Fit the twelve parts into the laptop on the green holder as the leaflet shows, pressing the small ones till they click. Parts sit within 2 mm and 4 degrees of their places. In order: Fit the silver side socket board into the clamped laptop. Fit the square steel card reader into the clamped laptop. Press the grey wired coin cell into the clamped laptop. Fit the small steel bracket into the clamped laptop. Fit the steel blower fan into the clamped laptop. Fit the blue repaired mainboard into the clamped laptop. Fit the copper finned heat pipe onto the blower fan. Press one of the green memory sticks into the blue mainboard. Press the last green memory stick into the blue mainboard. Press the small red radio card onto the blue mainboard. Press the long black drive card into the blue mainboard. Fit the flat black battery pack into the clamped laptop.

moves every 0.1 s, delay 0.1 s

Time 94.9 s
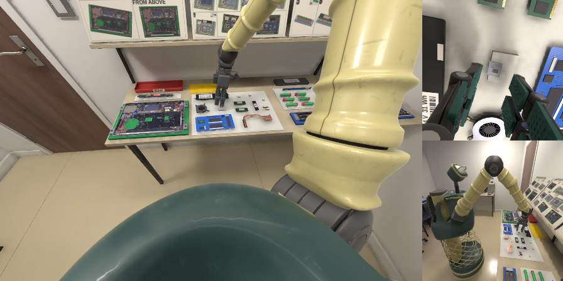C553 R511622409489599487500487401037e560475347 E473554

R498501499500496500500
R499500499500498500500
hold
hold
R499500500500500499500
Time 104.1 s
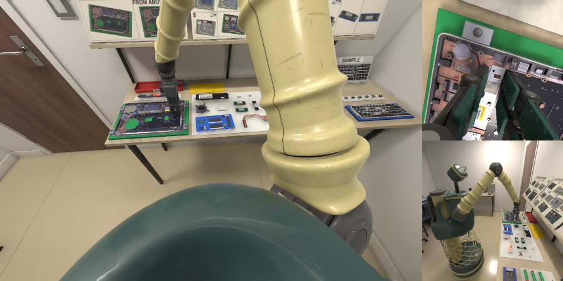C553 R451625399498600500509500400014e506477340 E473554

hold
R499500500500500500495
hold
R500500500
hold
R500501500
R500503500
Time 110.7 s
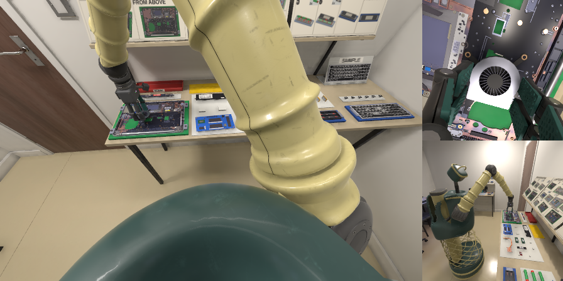C553 R410618379501600501509501400059e479479323 E473554

R470507491e491514510
R480507494e496511511
R489507496e498509509
R495504499e500504505
R499501500500501500500e501501503
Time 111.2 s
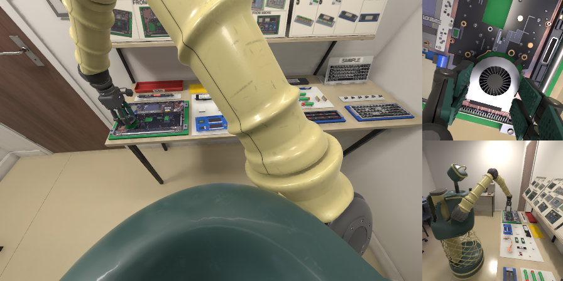C553 R396621374500600501509501400059e474486326 E473554

hold
hold
R501504499
R501508499
R501509499
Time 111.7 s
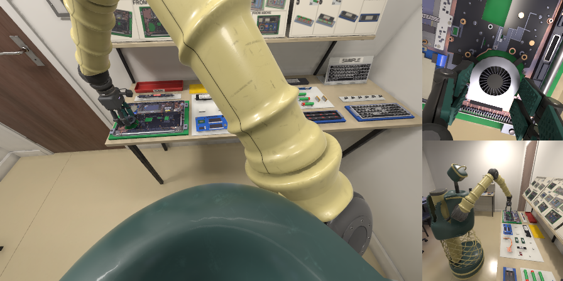C553 R395622374500600501508501400059e474486327 E473554

R500507500
R500504500
R500502500
hold
hold
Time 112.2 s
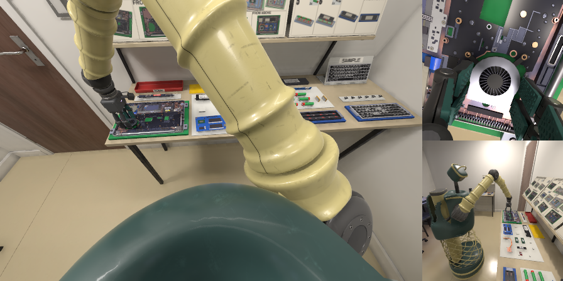C553 R396626374500600501508501400059e473488328 E473554

R500500500500500500514
R500500500500500500507
hold
hold
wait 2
R500497499
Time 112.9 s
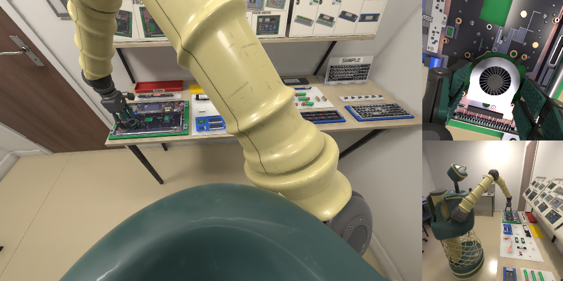C553 R396626374500600501508501400066e473488328 E473554

R502493499
R511490500
R522489501500500500540
R535491501500499500540
R545494500500499500540
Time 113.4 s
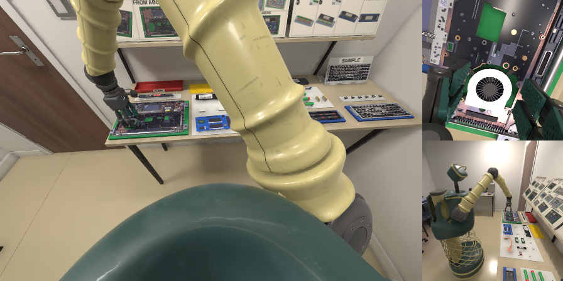C553 R402622374500600501508501400071e477484327 E473554

R552496500500500500533
R555496500
R555496500499499500500
R555497501
R555499503
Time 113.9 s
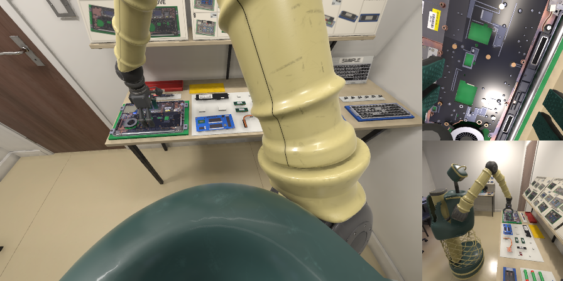C553 R431620374499600501509501400112e495473328 E473554

R555500503
R555500503500499499500
R556501503
R556501503
R556502502
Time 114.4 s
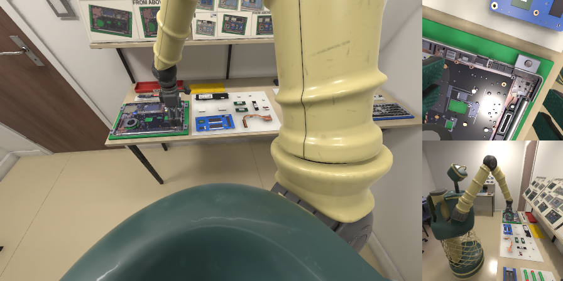C553 R461620376499600501510501401112e515466330 E473554

R557502501500499499500
R557503501
R555504501
R552506501
R544507501
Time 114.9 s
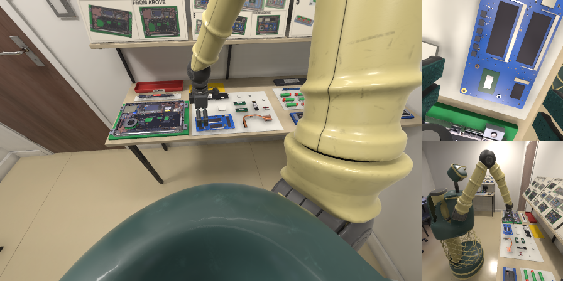C553 R491622376499600500511501401112e535462331 E473554

R533507501500499499500
R521508500
R511507500
R505505500
hold
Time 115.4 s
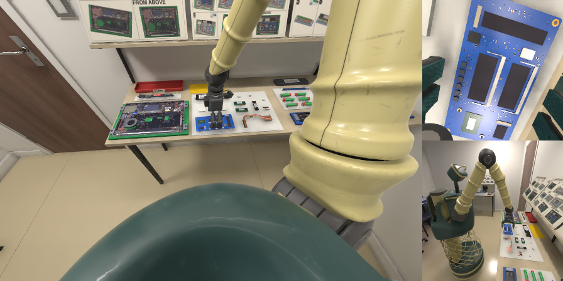C553 R504626377499600500512500401112e544463332 E473554

hold
hold
R498505499
R498510498
R498511499
